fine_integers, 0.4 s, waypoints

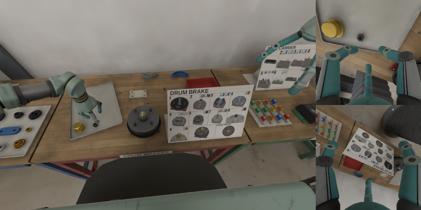R 362 -405 458, 0 0 -100, 0 100 0, 142, tips 0 -82 147, 71 41 147, -71 41 147. L 499 298 107, 0 0 -100, 86 -50 0, 55, tips 0 36 147, 31 -18 147, -30 -17 147. Base. Head -5 52. Camera 100 -7 682, 61 -5 -79, -9 -100 0
36190,-40523,45818,-27,-31409,-15,14210,0,-8183,14668,7074,4073,14674,-7075,4073,14674,49947,29833,10658,27224,15648,60,5478,0,3554,14692,3076,-1783,14666,-3046,-1741,14668,0,0,0,-886,9055

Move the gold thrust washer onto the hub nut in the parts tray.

36274,-40591,45776,-27,-31409,-14,14210,0,-8180,14669,7073,4070,14675,-7073,4070,14675,48157,14483,17791,27317,15578,-40,5515,0,3617,14687,3018,-1769,14676,-3070,-1742,14668,-8,-1,-1,-889,9055
